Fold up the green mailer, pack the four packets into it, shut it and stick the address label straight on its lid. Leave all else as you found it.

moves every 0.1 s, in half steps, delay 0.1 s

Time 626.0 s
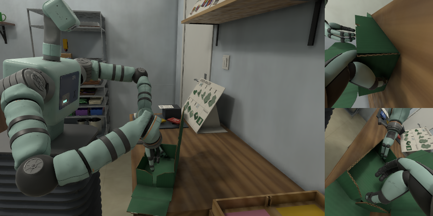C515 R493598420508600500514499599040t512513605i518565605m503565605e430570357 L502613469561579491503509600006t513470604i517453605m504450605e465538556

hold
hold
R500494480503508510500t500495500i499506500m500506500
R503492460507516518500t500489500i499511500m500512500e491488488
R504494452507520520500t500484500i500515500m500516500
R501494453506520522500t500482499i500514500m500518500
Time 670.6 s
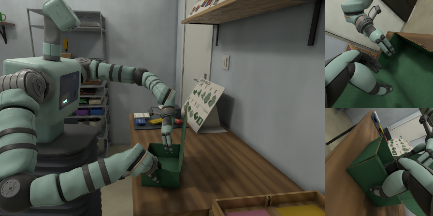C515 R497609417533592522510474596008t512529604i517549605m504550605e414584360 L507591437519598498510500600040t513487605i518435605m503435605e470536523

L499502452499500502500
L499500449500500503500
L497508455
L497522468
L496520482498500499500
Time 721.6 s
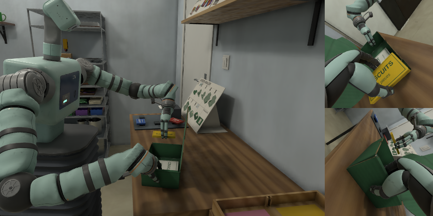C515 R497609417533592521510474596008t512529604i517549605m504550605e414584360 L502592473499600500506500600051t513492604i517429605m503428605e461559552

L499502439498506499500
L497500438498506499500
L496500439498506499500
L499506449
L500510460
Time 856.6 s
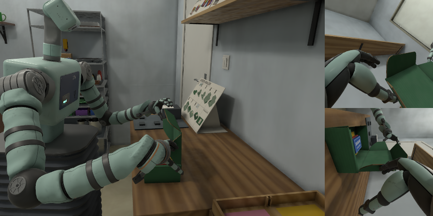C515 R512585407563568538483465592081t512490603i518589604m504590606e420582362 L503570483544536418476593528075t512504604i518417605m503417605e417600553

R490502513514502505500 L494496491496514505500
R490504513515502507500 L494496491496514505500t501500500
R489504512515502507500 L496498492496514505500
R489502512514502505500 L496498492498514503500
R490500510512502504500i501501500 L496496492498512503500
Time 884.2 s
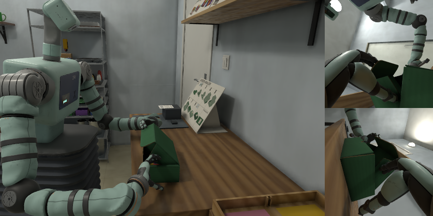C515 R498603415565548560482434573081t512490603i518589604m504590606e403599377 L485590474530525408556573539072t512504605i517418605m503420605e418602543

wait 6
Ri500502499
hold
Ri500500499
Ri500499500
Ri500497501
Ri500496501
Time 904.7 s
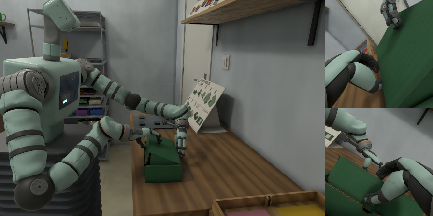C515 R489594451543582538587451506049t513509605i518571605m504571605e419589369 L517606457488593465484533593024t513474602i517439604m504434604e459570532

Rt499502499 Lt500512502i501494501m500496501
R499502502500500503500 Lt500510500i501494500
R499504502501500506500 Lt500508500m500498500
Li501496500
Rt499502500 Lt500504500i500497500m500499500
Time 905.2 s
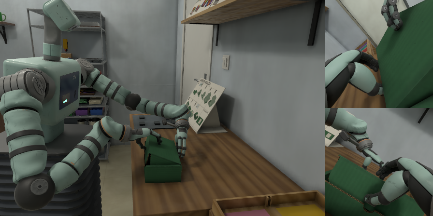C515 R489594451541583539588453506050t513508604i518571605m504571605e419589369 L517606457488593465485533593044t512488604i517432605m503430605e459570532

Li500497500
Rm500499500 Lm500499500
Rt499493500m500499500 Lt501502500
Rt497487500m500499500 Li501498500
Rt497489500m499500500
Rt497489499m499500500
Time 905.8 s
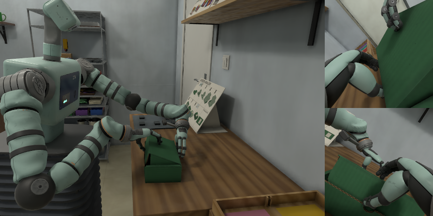C515 R489595451541583538588453506060t511498604i518571605m504571605e419589369 L517606457488593465485533593049t512491604i517430605m503428605e459570532

Rt498488497m500500501
Rt499492498m501500500 Lt500501500
hold
R499498502
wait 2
R497504500496500499500
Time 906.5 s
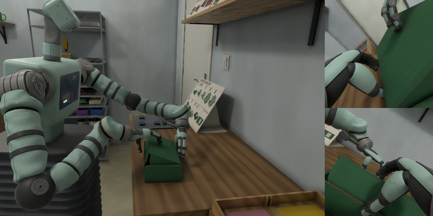C515 R489595451541583538588453506070t509488602i518571605m504571605e419589369 L517606457488593465485533593050t512492604i518429605m503428605e459570532

R496512499493500500500
R494516501490500500500
R494520501490500500500m499497500
R496518499492500501500
R496516499493500502500
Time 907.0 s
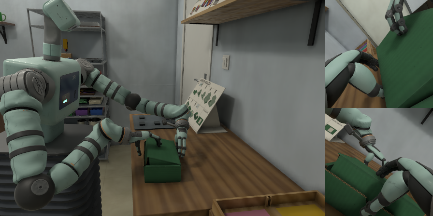C515 R488599451542585532588453510072t509488602i518571605m505574605e418590370 L517606457488593465485533593050t512492604i518429605m503428605e459570532

R496514499494500501500
R497514498494500501500
R498514499493502502500
R497512500494502501500
hold
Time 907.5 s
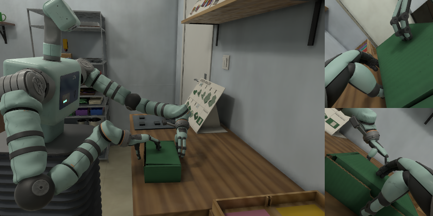C515 R488602451542587527588453512072t509488602i518571605m504574605e418591370 L517606457488593465485533593050t512492604i518429605m503428605e459570532

R497502500499500502500
hold
hold
R498502499
R497506500
hold
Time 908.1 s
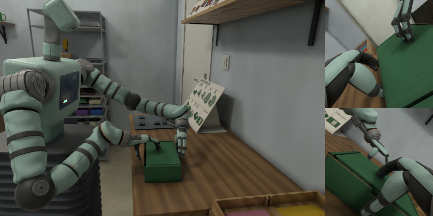C515 R488603451542587527588454513072t509488602i518571605m504574605e417591370 L517606457488593465485533593050t512492604i518429605m503428605e459570532

hold
hold
R498492499
R500484497
R500478497t500501500
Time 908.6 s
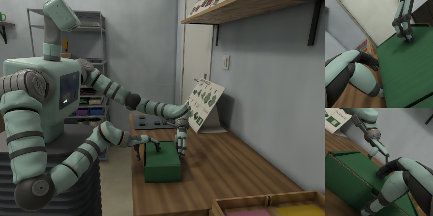C515 R488601450542587527588454513071t509488602i518571605m504572605e418591370 L517606457488593465485533593050t512492604i518429605m503428605e459570532

R498478496t500501501
R498486499
hold
hold
Rt500501500
R497494500 L499494504t501489500i500509500m500510500
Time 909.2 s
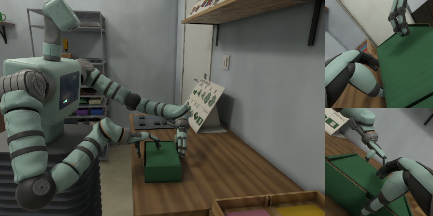C515 R488599450542587527588454512069t509490603i518571605m504571605e418590370 L517606457488593465485533593050t512492604i518429605m503429605e459570532

R496482499498496499500e513484490 L507482513t501482498i500514499m500513499
R495468496498492499500 L516468525501500498500t502475496i499518498m500514498
R496462495497490500500 L512456540508506493500t502475493i499516496m500511497
R496462495497490500500 L501448551515512487500t499507502i500496501m500498501
R496464495497490500500 L495446556519514485500
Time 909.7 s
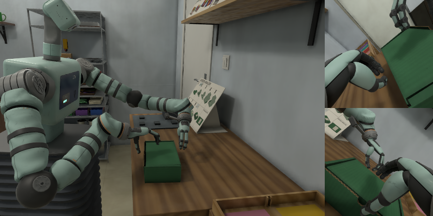C515 R487592449540587528587454519068t509490603i518571605m504571605e422585366 L520597465491595471490528595008t514466601i517448603m503444603e461565538

R496468492497488500500 L491448558519514485500t499517504
R505476484496482499500 L488450556518514483500
R514484475496476499500 L488454556521514483500
R517486475496472499500 L486468555521516483500
R515488477494472501500 L483482555521516483500
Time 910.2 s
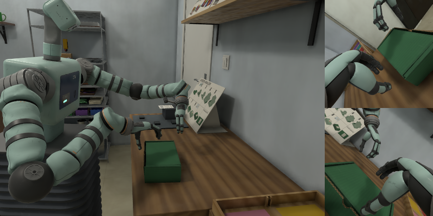C515 R489587444535588531581455537068t509490603i518571605m504571605e425571355 L518586481505599489506510599032t513483605i518438605m503438605e462558551

R517488478494474501500 L482488559521516483500
R518490476494474501500 L483488562522516481500
R518490476493472500500 L483488562523516483500
R518488476494472498500 L481490561522516484500
R518486476496472499500 L481492561521516483500
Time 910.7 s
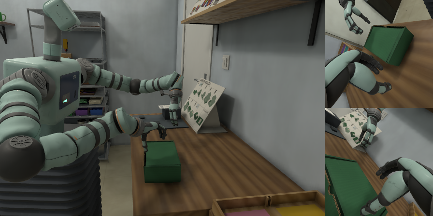C515 R495584438526590534568458560068t509490603i518571605m504571605e428550347 L514583498522597507521488597032t513483605i518438605m503438605e458554563

R517488478494472501500 L483492562522516481500
R516492482494474501500 L481492564522516481500
R517496488494474501500 L480492563522516484500
R519498492493474500500 L483492562522516484500
R518498493493474500500e522506514 L484492563521516483500
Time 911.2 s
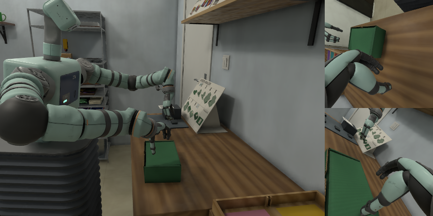C515 R500583433518592534551462577068t509490603i518571605m504571605e434533347 L510582516541589522531464588032t513483605i518438605m503438605e452550575

R516498495494472501500 L483490562521516483500
R515498497494470501500 L481492561522514481500
R516498495496472499500 L482492559522514481500
R516498495494474498500 L482494559521516483500
R516498495493474500500 L480500560521514483500
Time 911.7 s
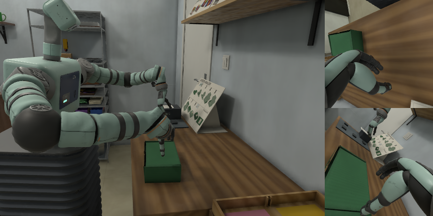C515 R505584431509594533529466589068t509490603i518571605m504571605e439540351 L506580533560574530534442574032t513483605i518438605m503438605e441548587

R515498494494474501500 L474504561521514483500
R508498496497484500500 L471506564521514483500
L471506564519514485500
L471506564519514485500
L473508562521514483500
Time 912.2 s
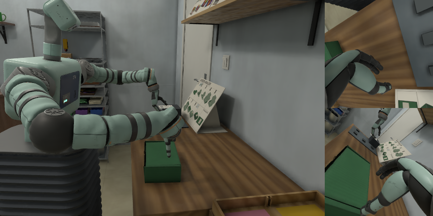C515 R507584430505595531518468593068t509490603i518571605m504571605e442542354 L500581550575557533533424557032t513483605i518438605m503438605e425546598

L474510563521512483500
L475510566521512483500
L474508563521514483500e432480523
L474508563518514483500
L474508563519514482500
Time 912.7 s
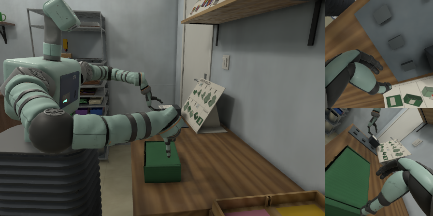C515 R507584431505595531518468593068t509490603i518571605m504571605e443542354 L493584568587538531525411538032t513483605i518438605m503438605e405539605

L473506565521514483500
L473506565521512483500e442464506
L476506565521514483500
Re503500502 L475508566521514483500e439496501
L472512567518512483500
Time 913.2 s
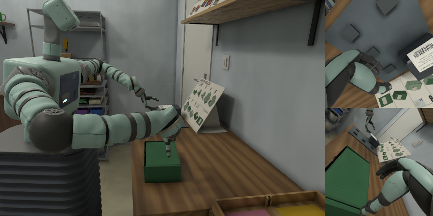C515 R507584430505595531518468593068t509490603i518571605m504571605e443542355 L488586586596517523514402517032t513483605i518438605m503438605e388530607

L477516560514508488500
L484520553512506491500
L491520548509504492500
L494520548508504493500
L494520548506504495500
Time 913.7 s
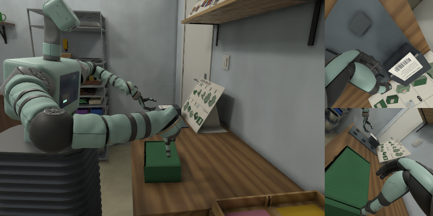C515 R507584431505595531518468593068t509490603i518571605m504571605e443542355 L484592601598506518505400506032t513483605i518438605m503438605e379535606

L492518547506504495500
L490518546508504493500
L491518541508504493500
L495510526
hold
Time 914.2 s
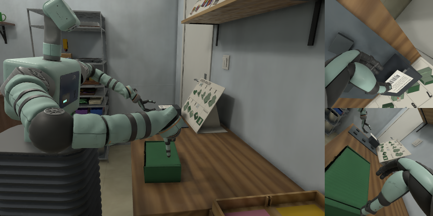C515 R507584431505595531518468593068t509490603i518571605m504571605e443542355 L483597612599501514501400500032t513483605i518438605m503438605e377538606

hold
hold
hold
hold
R498498496 L498496496
hold
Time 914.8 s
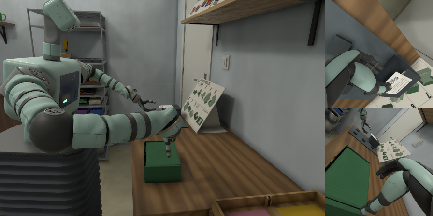C515 R507584430505595531518468593068t509490603i518571605m504571605e443542354 L483597612599501515501400500032t513483605i518438605m503438605e377538606

hold
hold
L514496501
L529498505
L535498507
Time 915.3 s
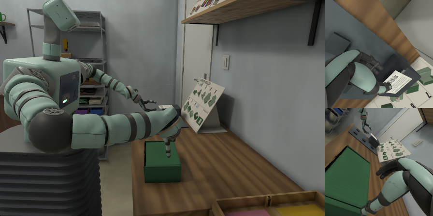C515 R507584430505595531518468593068t509490603i518571605m504571605e443542354 L487597612599501515501400500032t513483605i518438605m503438605e380538606

L535498504e532510501
L526498502
L516496502
L506496502
hold
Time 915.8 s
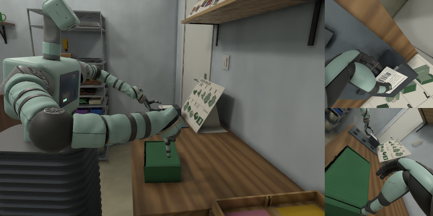C515 R507584430505595531518468593068t509490603i518571605m504571605e442542355 L493597613599501515501400500032t513483605i518438605m503438605e386540606

hold
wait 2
L500502497t500494500i500505500m500505500
L501506498
Lt500494500i500506500m500506500
Lt500495500i500506500m500506500
